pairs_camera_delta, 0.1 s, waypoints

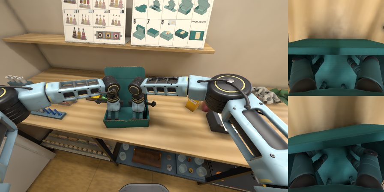R -29 117 579, 0 73 68, -12 68 -73, 46, tips 19 -32 130, 19 30 130, -19 36 130, -19 -30 130. L -170 113 576, -10 73 68, -4 -68 73, 61, tips 19 39 131, 19 -38 131, -19 -40 131, -19 38 131. Base. Head 0 43. Camera 497, 0 -73 -68

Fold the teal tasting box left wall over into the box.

R: position x=+1 y=+9 z=+8 rotation rx=-0.1 ry=+0.1 rz=-0.2 grip=-6 thumb thumb_x=+0 thumb_y=+1 thumb_z=+1 index index_x=+0 index_y=-3 index_z=+0 middle middle_x=+0 middle_y=-8 middle_z=+0 ring ring_x=+0 ring_y=+2 ring_z=+0 | L: position x=+3 y=-50 z=-45 rotation rx=+0.1 ry=+3.5 rz=-3.8 grip=+1 thumb thumb_x=+0 thumb_y=+0 thumb_z=+0 middle middle_x=+0 middle_y=+1 middle_z=+0 ring ring_x=+0 ring_y=+0 ring_z=+0 | base forward=+0 left=+0 turn_left=+0.0 | head pan=-1.0 tilt=+0.1
